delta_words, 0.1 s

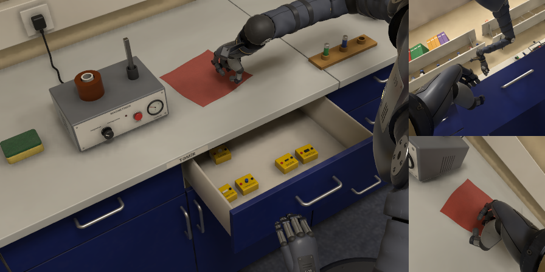R 6 871 1144, 0 100 0, -67 0 74, 12, tips 17 28 106, 17 66 108, 6 43 74, -10 40 66, -21 39 60. L 142 979 708, -17 34 92, 6 94 -34, 32, tips 15 -23 124, 21 -70 125, 4 -70 125, -12 -70 122, -27 -72 109. Camera 1093, -5 69 72, 100 7 0

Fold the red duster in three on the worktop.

R right 1 down 9 close 1t500500500i500500500m500500500r500500499l500500501 L right 0 close 1t500500500i500500500m500500500r500501500l500500500
